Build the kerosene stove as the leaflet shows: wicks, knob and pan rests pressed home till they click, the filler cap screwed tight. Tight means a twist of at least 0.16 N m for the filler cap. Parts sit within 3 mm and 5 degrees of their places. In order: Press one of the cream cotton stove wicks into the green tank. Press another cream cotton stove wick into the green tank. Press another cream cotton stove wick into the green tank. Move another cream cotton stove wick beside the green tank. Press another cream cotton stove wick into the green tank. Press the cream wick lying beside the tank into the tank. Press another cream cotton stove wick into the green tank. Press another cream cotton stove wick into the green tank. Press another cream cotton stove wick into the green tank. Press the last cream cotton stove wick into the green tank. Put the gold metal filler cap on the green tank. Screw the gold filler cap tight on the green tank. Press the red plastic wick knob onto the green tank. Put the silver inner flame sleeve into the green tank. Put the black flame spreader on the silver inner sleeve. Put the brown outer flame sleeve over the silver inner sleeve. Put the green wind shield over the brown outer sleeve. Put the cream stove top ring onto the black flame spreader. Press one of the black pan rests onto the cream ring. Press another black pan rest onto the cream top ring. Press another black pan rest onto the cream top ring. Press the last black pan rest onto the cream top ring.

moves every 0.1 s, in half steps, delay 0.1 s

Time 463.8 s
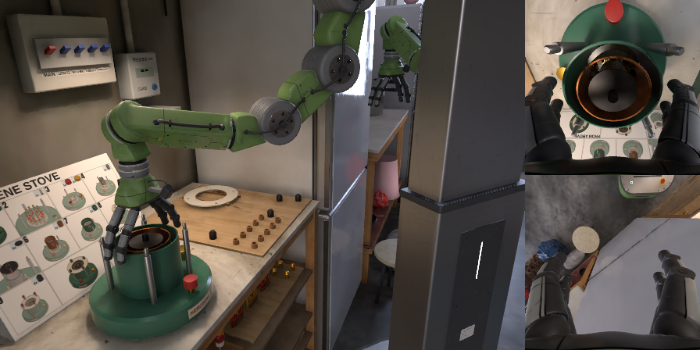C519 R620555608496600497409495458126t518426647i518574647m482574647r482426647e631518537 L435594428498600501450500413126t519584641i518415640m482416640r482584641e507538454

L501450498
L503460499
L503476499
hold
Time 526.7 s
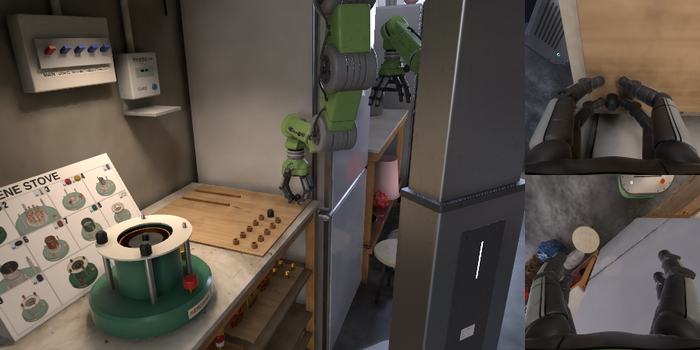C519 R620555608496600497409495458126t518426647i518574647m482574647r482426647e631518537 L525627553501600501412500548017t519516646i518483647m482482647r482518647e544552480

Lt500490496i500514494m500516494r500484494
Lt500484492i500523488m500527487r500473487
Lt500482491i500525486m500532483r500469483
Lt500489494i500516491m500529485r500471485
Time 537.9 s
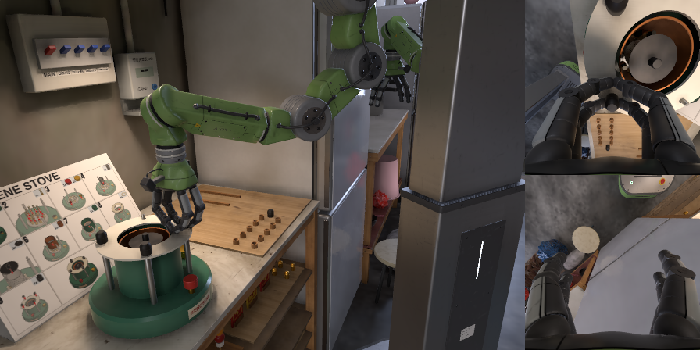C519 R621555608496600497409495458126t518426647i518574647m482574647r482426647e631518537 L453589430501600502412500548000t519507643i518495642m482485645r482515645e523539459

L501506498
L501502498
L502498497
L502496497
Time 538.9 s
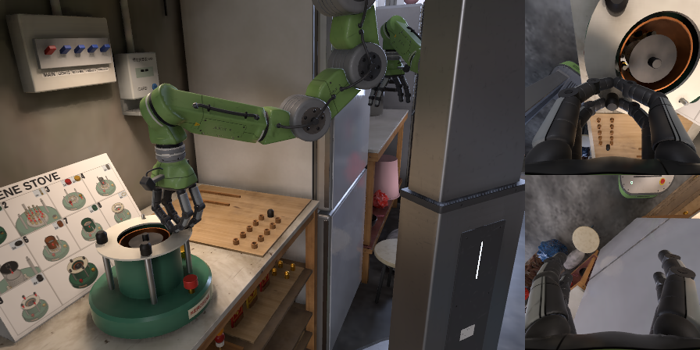C519 R620555608496600497409495458126t518426647i518574647m482574647r482426647e631518537 L453589430501600501412500548000t519507643i518495642m482484646r482515646e524538460

hold
L502496497t500495498i500506497m500518492r500482492
Li500507497m500520492r500481492
Lt500494497i500508496m500520491
Lt500495498m500520492
Li500506497m500519492r500482492
L501496498t500496498m500518492
L503496499i500505498m500517493r500483493
Lt500497498
L503496499i500504498m500516493r500484493
Lt500497499
Lt500496498i500506497m500518492r500483492
Lt500495498i500507497m500519492r500481492
Li500506497m500518492r500482492
L503498499
L503500499t500496498
Li500505498m500517493r500483493
hold
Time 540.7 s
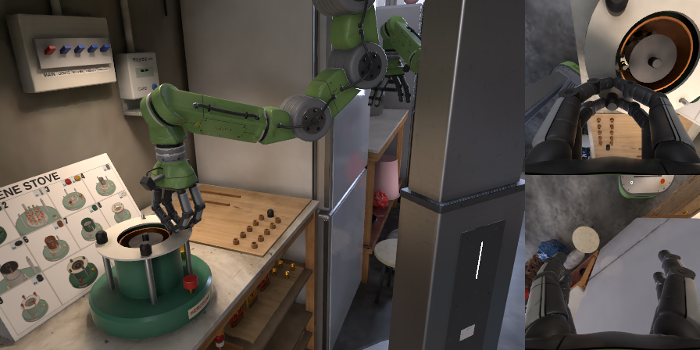C519 R620555608496600497409495458126t518426647i518574647m482574647r482426647e631518537 L453589430501600501412500548000t519507643i518495642m482485646r482515646e524538460

hold
Lt500498499i500502498m500514494r500486494
Lt500506502i500493502m500505498r500496498
Lt500516503i500483504m500493500r500507500
Lt500518503i500481504m500490501r500511501
Lm500489501r500511501
Li500493501m500494501r500506501
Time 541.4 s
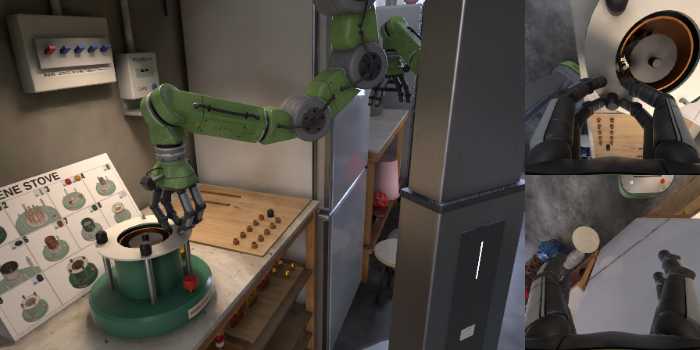C519 R620555608496600497409495458126t518426647i518574647m482574647r482426647e631518537 L453589431501600501412500548029t519523646i518479646m482478646r482523646e524538460

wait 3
L503498499
hold
hold
L501490498
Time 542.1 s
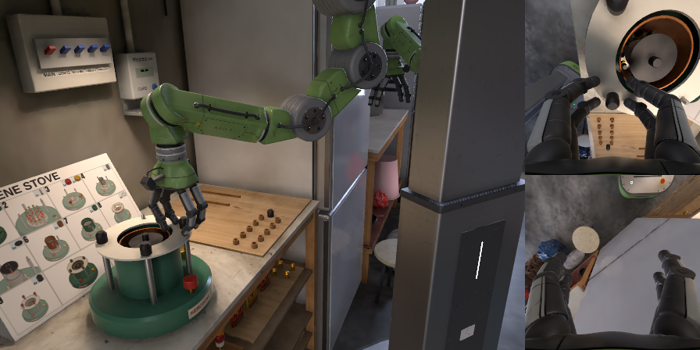C519 R620555608496600497409495458126t518426647i518574647m482574647r482426647e631518537 L453589431501600501412500548036t519526647i518475646m482474647r482526647e524538460

L503480499
L503476499
L502474501500498500500
L501460514501492498500
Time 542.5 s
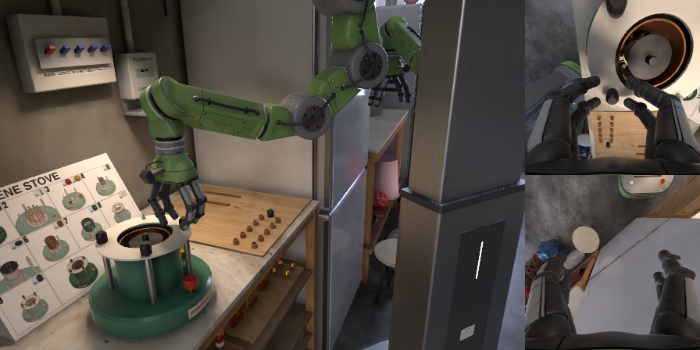C519 R620555608496600497409495458126t518426647i518574647m482574647r482426647e631518537 L453584431501600501412500547036t519526647i518475646m482474647r482526647e524537460

L500450532500486500500
L497466558500476500500
L496492579501468498500
L496506588501464498500
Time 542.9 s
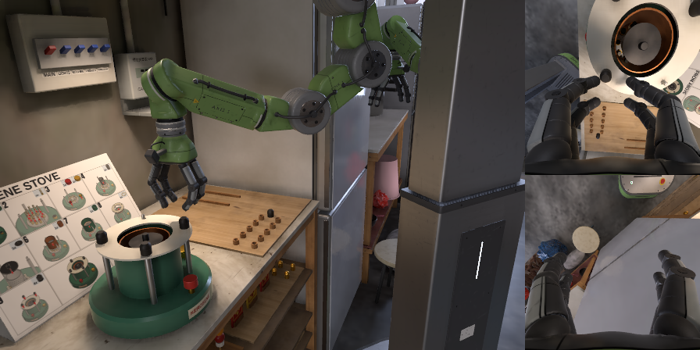C519 R620555608496600497409495458126t518426647i518574647m482574647r482426647e631518537 L452577440501600501406500535036t519526647i518474646m482474647r482526647e524535461

L499508587500464500500
L503510583502464501500
L509516577502464501500
L516520573502464501500
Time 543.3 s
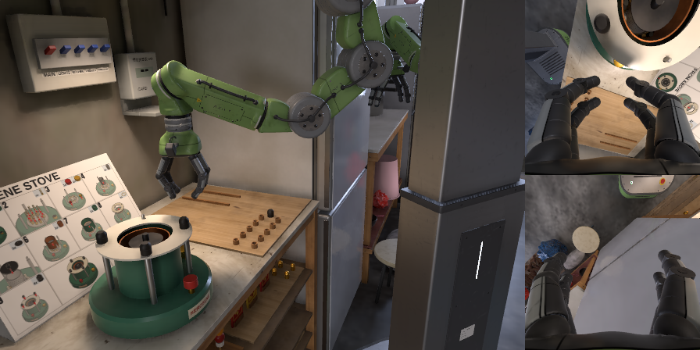C519 R620555608496600497409495458126t518426647i518574647m482574647r482426647e631518537 L452580459501600501400500508036t519526647i518474646m482474647r482526647e526538466

L520522574503464499500
L523522573503464499500
L521522572502464501500
L522524570500464500500
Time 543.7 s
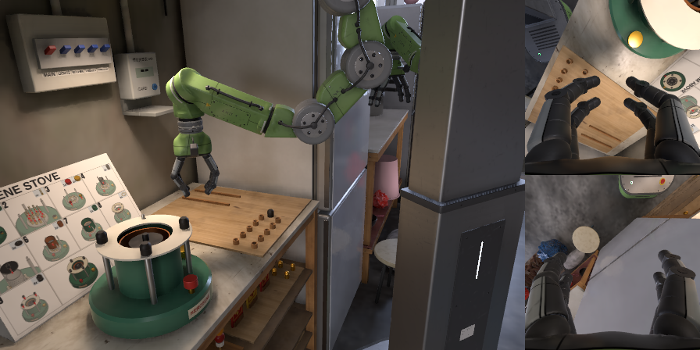C519 R620555608496600497409495458126t518426647i518574647m482574647r482426647e631518537 L457585477500600502402500478036t519526647i518474646m482474647r482526647e531544470

L525524565501464498500
L532522557503464499500
L536524550502464501500
L539526548502464501500
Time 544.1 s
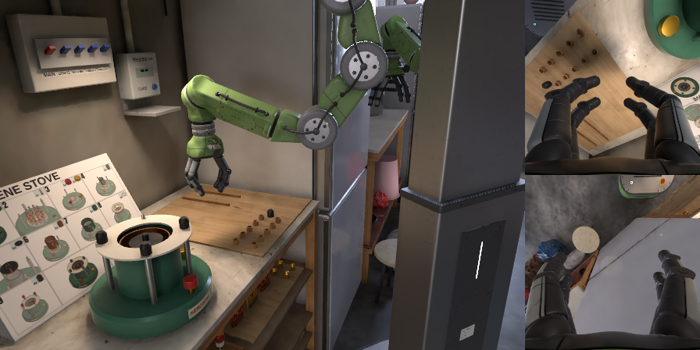C519 R620555608496600497409495458126t518426647i518574647m482574647r482426647e631518537 L463591490499600501412500453036t519526647i518474646m482474647r482526647e535548472

L542526547502462501500
L541524544503464499500
L540524543501464498500
L538526542501464498500
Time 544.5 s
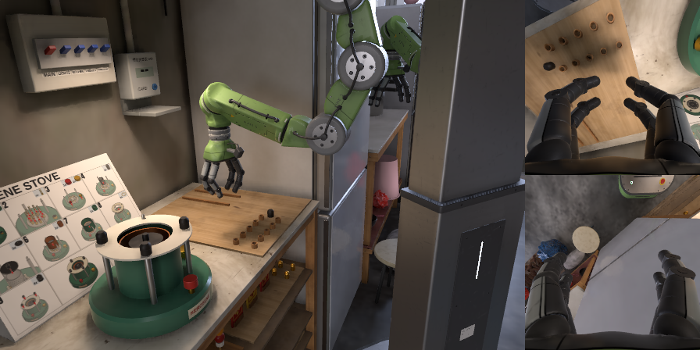C519 R620555608496600497409495458126t518426647i518574647m482574647r482426647e631518537 L472596500499600501428500431036t519526647i518474646m482474647r482526647e541551471

L537526544502464501500
L539524545502462501500
L540524543501462498500
L541526542501464498500
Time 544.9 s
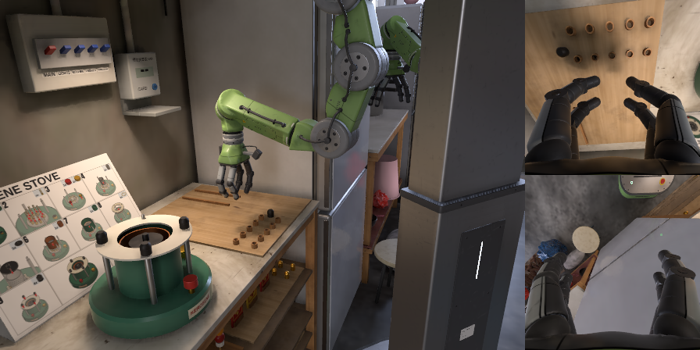C519 R620555608496600497409495458126t518426647i518574647m482574647r482426647e631518537 L480602510499600501449500414036t519526647i518474646m482474647r482526647e544553470

L545528542502464501500
L553530540502464501500
L562534537503464499500
L566538533503464499500
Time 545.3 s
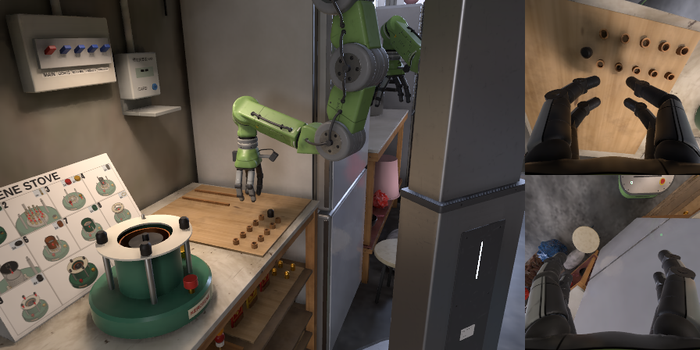C519 R620555608496600497409495458126t518426647i518574647m482574647r482426647e631518537 L492609520498600500474500403036t519526647i518474646m482474647r482526647e547554468

L567538532503464499500
L562534529503468499500
L552530523500472500500
L538522515500480500500
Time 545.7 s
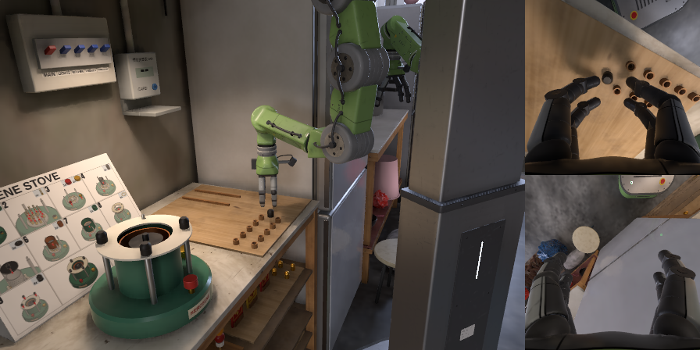C519 R620555608496600497409495458126t518426647i518574647m482574647r482426647e631518537 L505617526498600500498500400036t519526647i518474646m482474647r482526647e550555465

L525514509503486499500
L513508505
L504502500
hold
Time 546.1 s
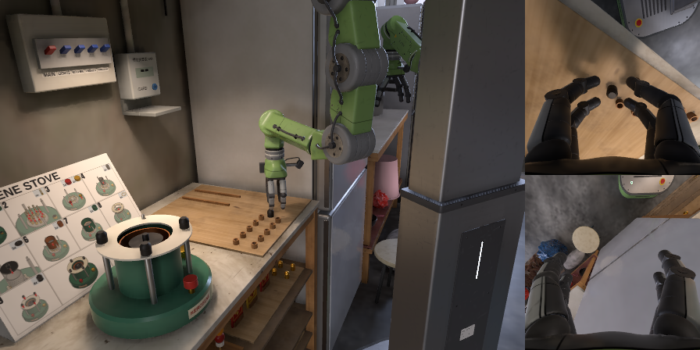C519 R620555608496600497409495458126t518426647i518574647m482574647r482426647e631518537 L508619528498600500504500400036t519526647i518474646m482474647r482526647e550555464

hold
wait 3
L498500499
hold
hold
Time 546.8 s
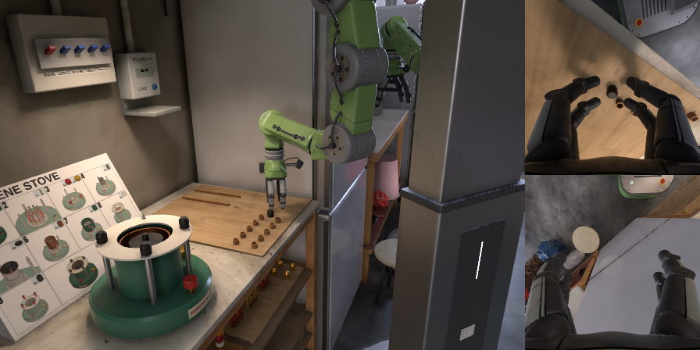C519 R620555608496600497409495458126t518426647i518574647m482574647r482426647e631518537 L508619528498600501504501400036t519526647i518474646m482474647r482526647e550555464

L501498498
hold
L501506498t500498499i500502499m500503499r500497499
L502518497t500491498i500512497m500513497r500487497
L504526498t500498499i500503499m500503499r500497499
L501528498t500492498i500512497m500512497r500488497
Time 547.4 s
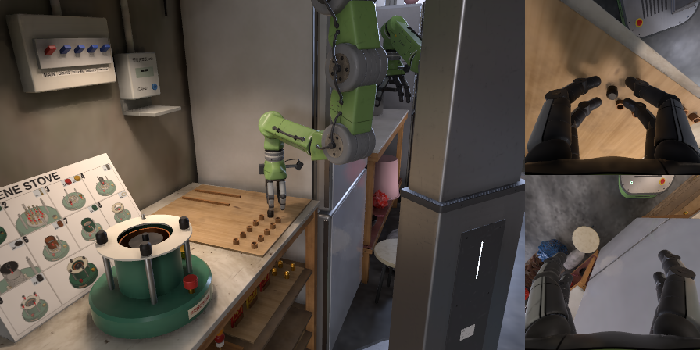C519 R620555608496600497409495458126t518426647i518574647m482574647r482426647e631518537 L508622528498600500504500400025t519521645i518481645m482480645r482520645e550555464

L501524498t500503502i500495502m500495502r500505502
L501518498t500503502m500495502r500505502
L502512497m500492502r500508502
L499506497m500497501r500503501
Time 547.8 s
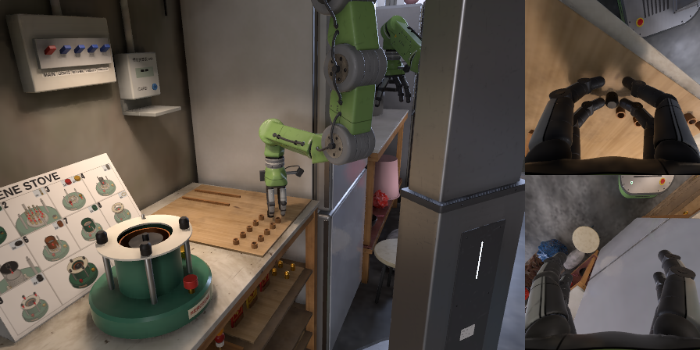C519 R620555608496600497409495458126t518426647i518574647m482574647r482426647e631518537 L508626528498600500504500400029t519523647i518478646m482478647r482522646e550555464

Lm500499500r500501500
L500500500
hold
hold
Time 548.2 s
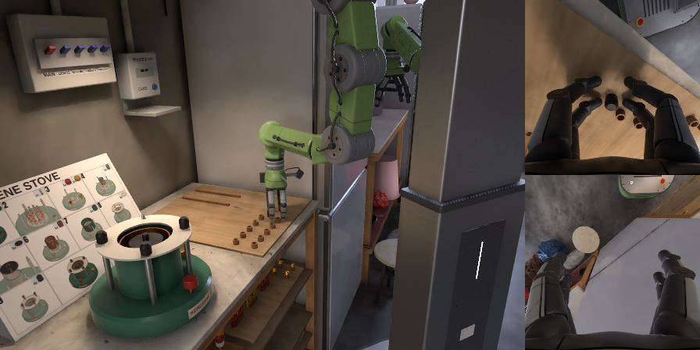C519 R620555608496600497409495458126t518426647i518574647m482574647r482426647e631518537 L508627528498600501504501400031t519523647i518477647m482476647r482524647e550555464

hold
Lt500494500i500506500m500505500r500494500
Li500510500r500490500
Lt500494500i500505500m500505500r500495500
Lt500495500i500505500m500505500r500495500
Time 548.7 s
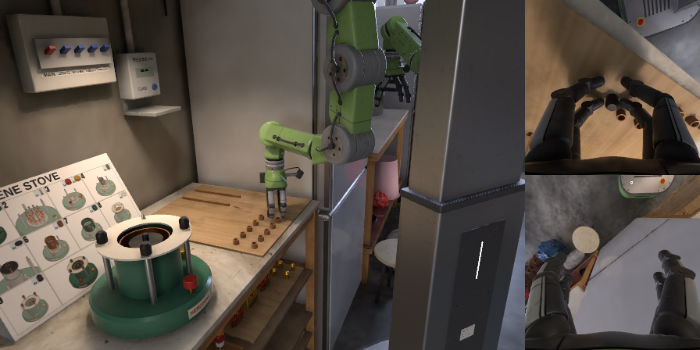C519 R620555608496600497409495458126t518426647i518574647m482574647r482426647e631518537 L508627528498600501504501400018t519517647i518484647m482481647r482517647e550555464

Li500503500m500505500r500499500
Lt500495498i500508497m500508497r500491497
Lt500490495i500516493m500517493r500482493
Lt500501500i500499500m500505499r500496499
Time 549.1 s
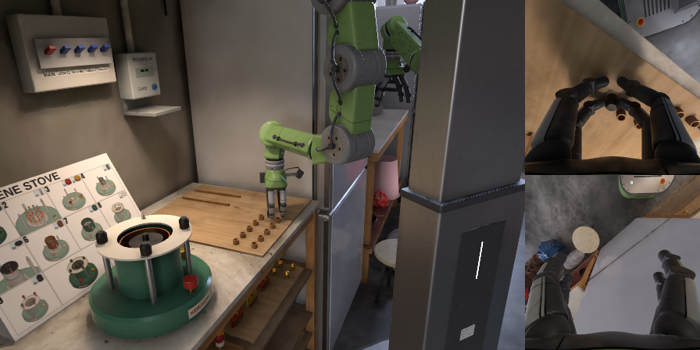C519 R620555608496600497409495458126t518426647i518574647m482574647r482426647e631518537 L508627528498600501504501400002t519510645i518492644m482483646r482516647e550555464

Lt500504502i500494503
Lm500506500r500496500
Lt500501501m500507499r500495499
hold
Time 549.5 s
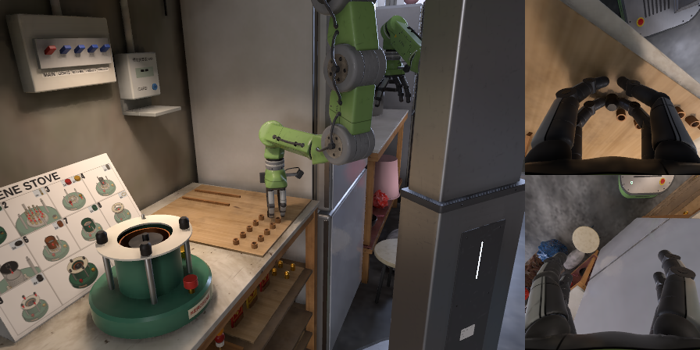C519 R620555608496600497409495458126t518426647i518574647m482574647r482426647e631518537 L508627528498600501504501400011t519513647i518487647m482483648r482517648e550555464

Lm500508498r500494498
Lt500498499i500503499r500493497
Lt500494498i500508497m500512496r500488496
Lt500491496i500514494m500517493r500483493
Lt500491496i500513494m500520491r500481492
Lt500504502i500494503m500504499r500496499
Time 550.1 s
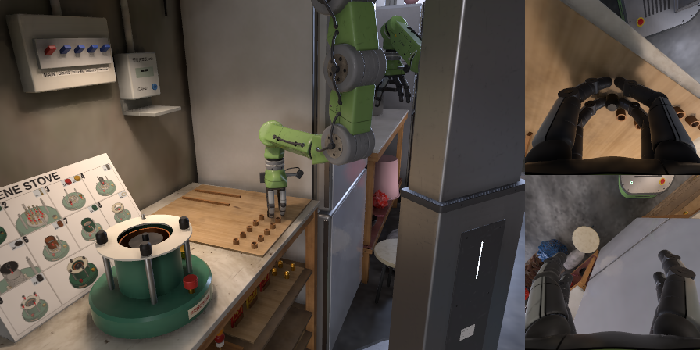C519 R620555608496600497409495458126t518426647i518574647m482574647r482426647e631518537 L508627528498600501504501400000t519508645i518494644m482484648r482516647e550555464

Lm500505499r500495499
Lr500494499
Lm500507498r500492498
Lm500508498r500491498
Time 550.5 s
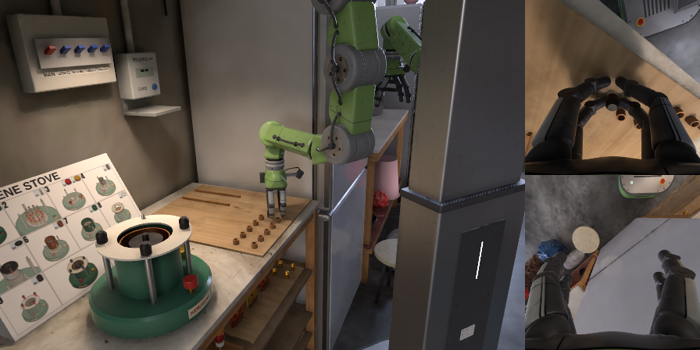C519 R620555608496600497409495458126t518426647i518574647m482574647r482426647e631518537 L508627528498600501504501400007t519512647i518488647m482484648r482516648e550555464

Lm500509497r500490497
Lr500490497
Lm500510497r500489497
Lm500511496r500488496
Lm500512496r500487496
Lt500495500i500505500m500506498r500494498
Lm500504498r500496498
Lt500495500i500506500m500504499
Lt500499499i500503498m500507497r500493497
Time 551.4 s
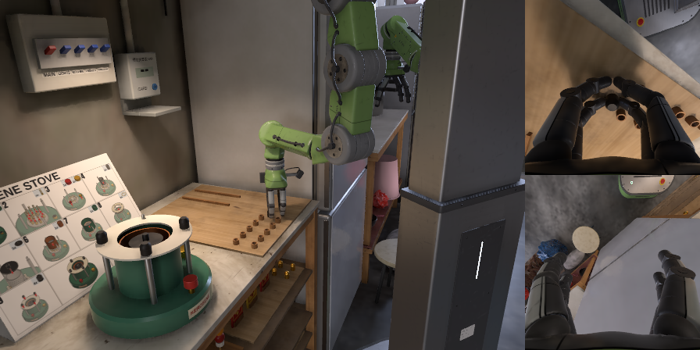C519 R620555608496600497409495458126t518426647i518574647m482574647r482426647e631518537 L508627528498600501504501400000t519507647i518492647m482483648r482517648e550555464

Lt500492496i500512494m500518493r500482493
Lt500484491i500523486m500530486r500471486
Lt500478487i500531479m500538478r500462478
Lr500462478
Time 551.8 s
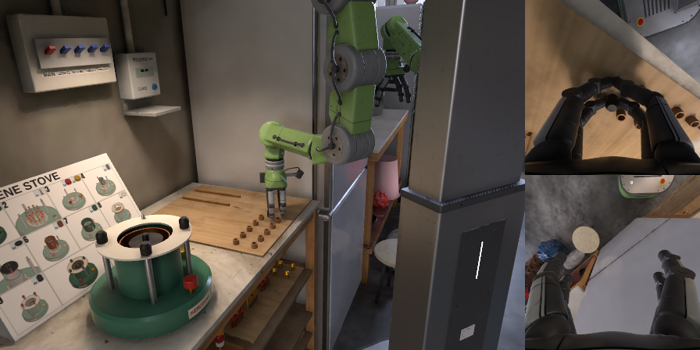C519 R620555608496600497409495458126t518426647i518574647m482574647r482426647e631518537 L508627528498600501504501400000t519505645i518495645m482485647r482515647e550555464

Li500530480
L501496498
L501490498
L501482498
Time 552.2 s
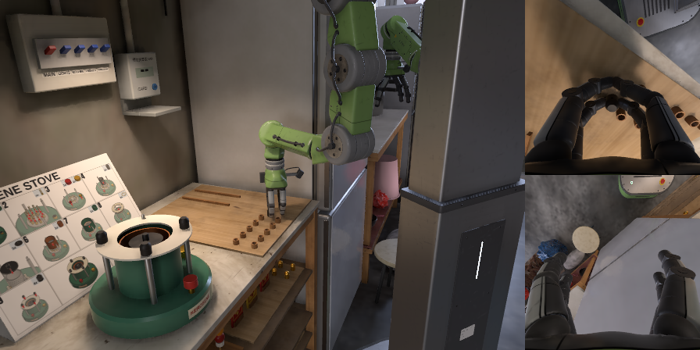C519 R620555608496600497409495458126t518426647i518574647m482574647r482426647e631518537 L508627528498600501504501400000t519505645i518495645m482485647r482515647e550555464

L501474498
L494462494
L481442489
L461432480
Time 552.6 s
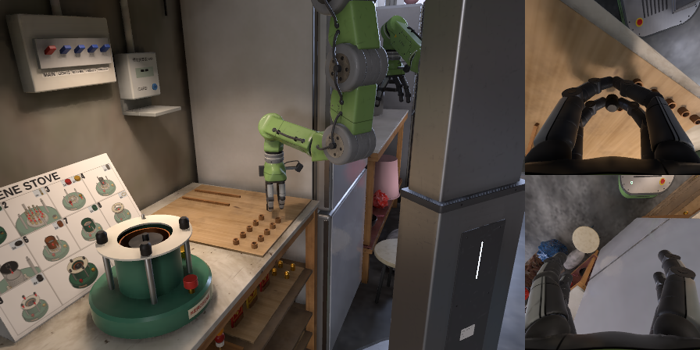C519 R620555608496600497409495458126t518426647i518574647m482574647r482426647e631518537 L506618527498600501504501400000t519505645i518495645m482485647r482515647e550555464

L438440467
L424450456
L417454452
L417456448
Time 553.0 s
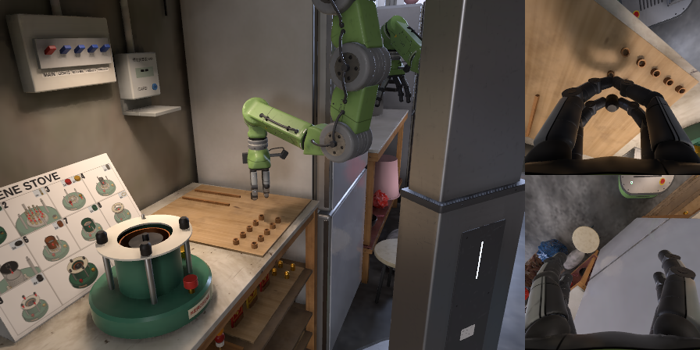C519 R620555608496600497409495458126t518426647i518574647m482574647r482426647e631518537 L491606519498600501504502400000t519505645i518495645m482485647r482515647e548554468

L419458444
L426458437
L432456429
L437456425
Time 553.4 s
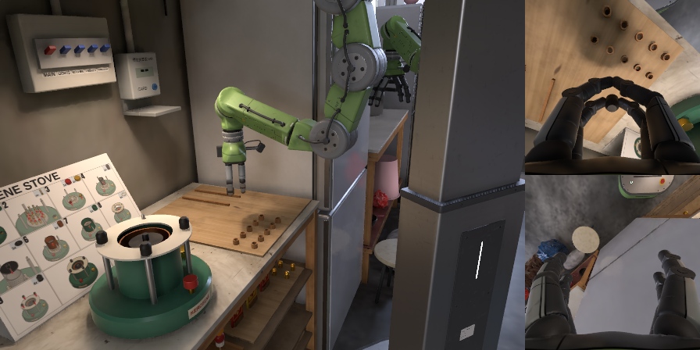C519 R620555608496600497409495458126t518426647i518574647m482574647r482426647e631518537 L475597506498600502504502400000t519505645i518495645m482485647r482515647e541552471

L435456424
L434458423
L436458422
L440462420
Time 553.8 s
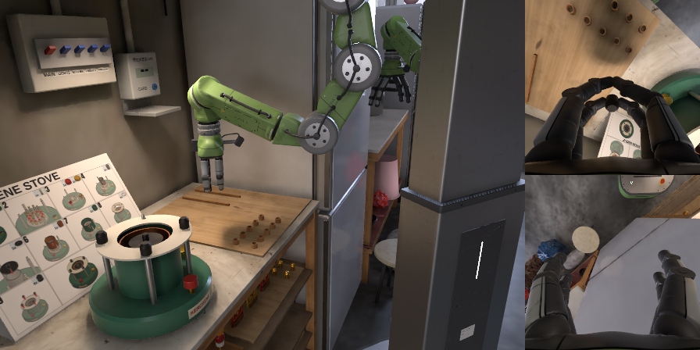C519 R620555608496600497409495458126t518426647i518574647m482574647r482426647e631518537 L463589492498600501504502400000t519505645i518495645m482485647r482515647e535550472

L441466418
L442472416
L441474413
L445476411
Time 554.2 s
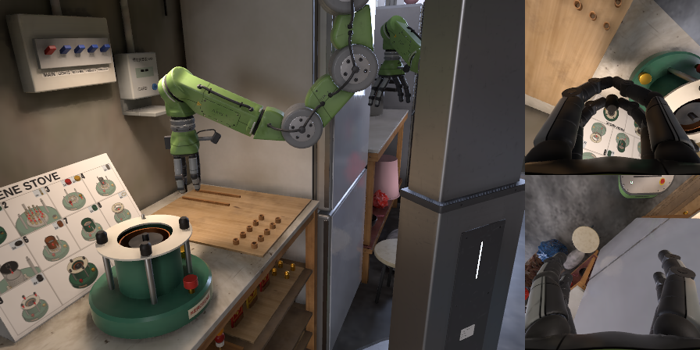C519 R620555608496600497409495458126t518426647i518574647m482574647r482426647e631518537 L450583474498600501504501400000t519505645i518495645m482485647r482515647e523545471

L447480412
L449484416
L457490427
L467494442
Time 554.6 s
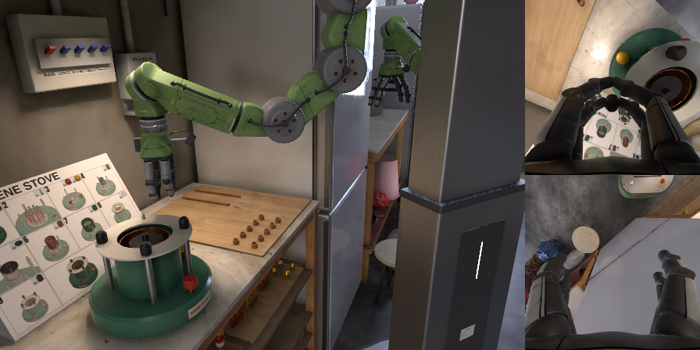C519 R620555608496600497409495458126t518426647i518574647m482574647r482426647e631518537 L437579454499600501504501400000t519505645i518495645m482485647r482515647e509539464

L477498459
L488498477
L497498489
hold
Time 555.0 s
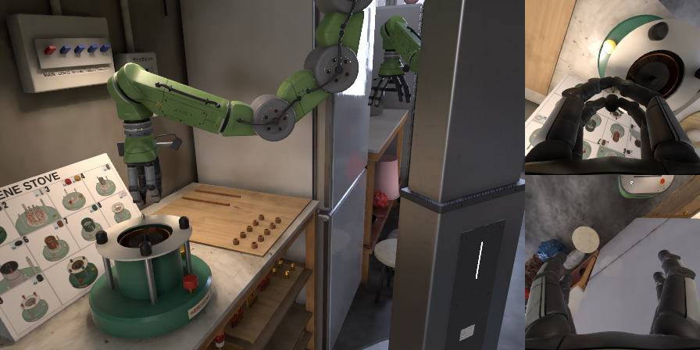C519 R620555608496600497409495458126t518426647i518574647m482574647r482426647e631518537 L433579448498600501504501400000t519505645i518495645m482485647r482515647e505538461

hold
hold
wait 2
L504498500
hold
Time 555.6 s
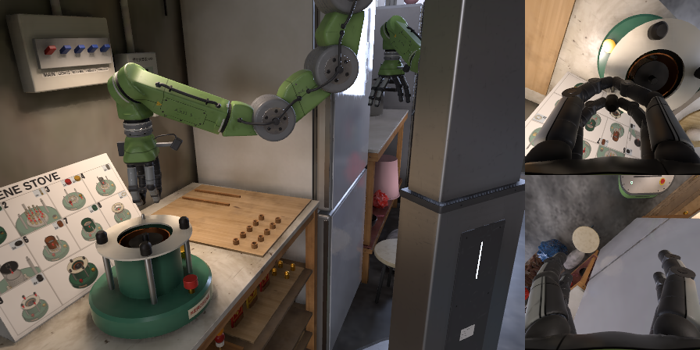C519 R620555608496600497409495458126t518426647i518574647m482574647r482426647e631518537 L433579449498600501504501400000t519505645i518495645m482485647r482515647e506538461

hold
hold
L504506498
L502516497
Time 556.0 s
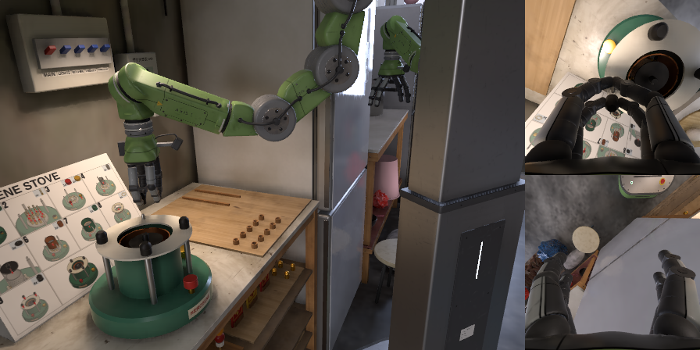C519 R620555608496600497409495458126t518426647i518574647m482574647r482426647e631518537 L434580449498600501504501400000t519505645i518495645m482485647r482515647e506538461

L501520494
L502518497
L504514498
L503508499
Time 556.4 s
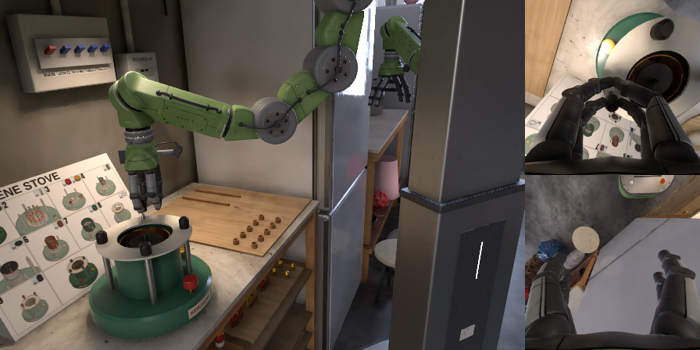C519 R620555608496600497409495458126t518426647i518574647m482574647r482426647e631518537 L433584448498600501504501400000t519505645i518495645m482485647r482515647e506540461

hold
hold
hold
L503500499
Le499490502
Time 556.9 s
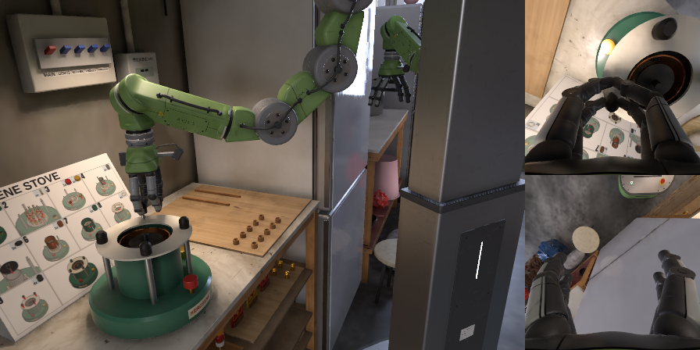C519 R620555608496600497409495458126t518426647i518574647m482574647r482426647e631518537 L433585448498600501504501400000t519505645i518495645m482485647r482515647e506540461

L501502498
L502504501
L503504499
L503502499
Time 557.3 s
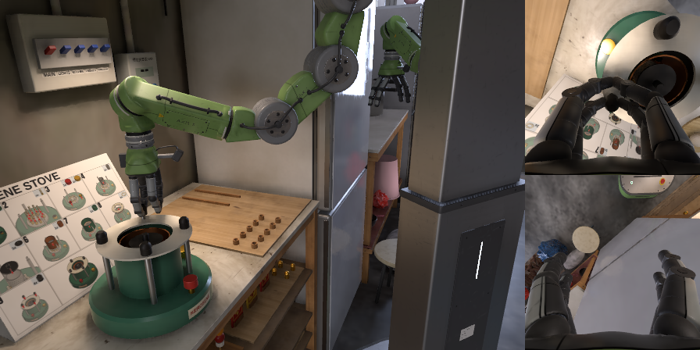C519 R620555608496600497409495458126t518426647i518574647m482574647r482426647e631518537 L433586448498600501504501400000t519505645i518495645m482485647r482515647e507540461

hold
L503500499
hold
hold
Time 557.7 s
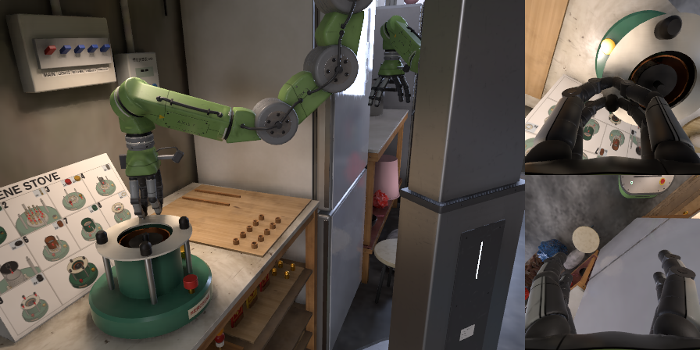C519 R620555608496600497409495458126t518426647i518574647m482574647r482426647e631518537 L433586448498600501504501400000t519505645i518495645m482485647r482515647e507540461

L501500498
L501502498
L503504499
L503504499
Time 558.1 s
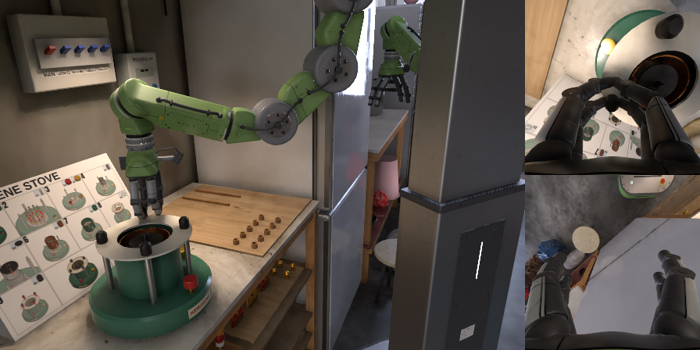C519 R620555608496600497409495458126t518426647i518574647m482574647r482426647e631518537 L433587448498600501504501400000t519505645i518495645m482485647r482515647e507540461

hold
L501500498
hold
hold
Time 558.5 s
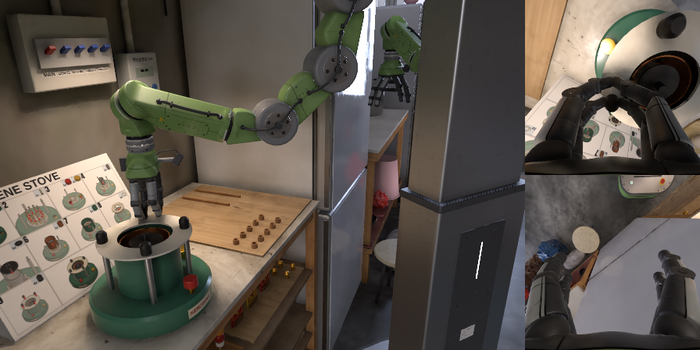C519 R620555608496600497409495458126t518426647i518574647m482574647r482426647e631518537 L433588448498600501504501400000t519505645i518495645m482485647r482514647e507540461

hold
L503502499
L505506499
L504508498
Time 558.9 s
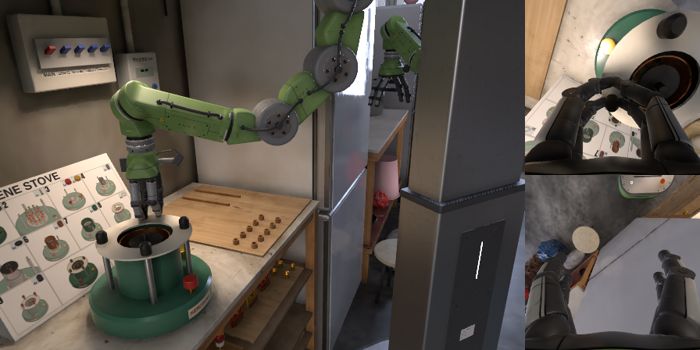C519 R620555608496600497409495458126t518426647i518574647m482574647r482426647e631518537 L433588448498600501504501400000t519505645i518495645m482485647r482514647e507541461

L504508498
L503510499
L503512499
L503514499
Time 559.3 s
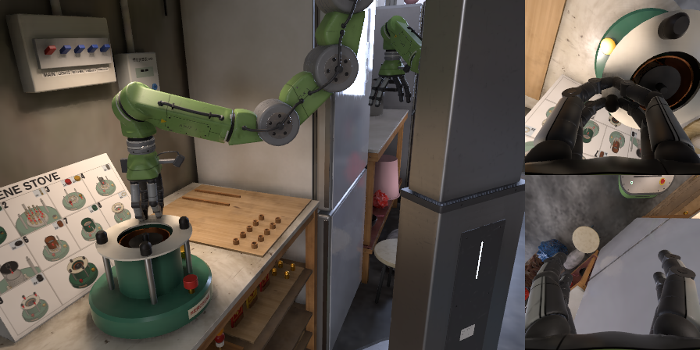C519 R620555608496600497409495458126t518426647i518574647m482574647r482426647e631518537 L433589448497600500504501400000t519505645i518495645m482485647r482514647e507541462

hold
hold
L503510499
L503506499
L503504499
